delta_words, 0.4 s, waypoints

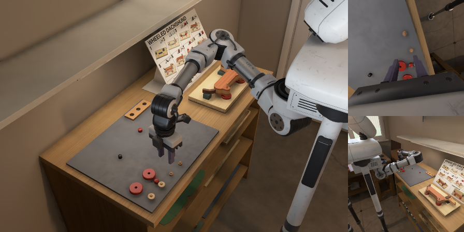R -39 865 820, 1 100 1, 72 0 -69, 38. Base. Camera 956, -1 64 77, 100 1 0

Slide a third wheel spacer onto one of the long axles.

R left 53 down 22 near 110 ccw 10 B500500500
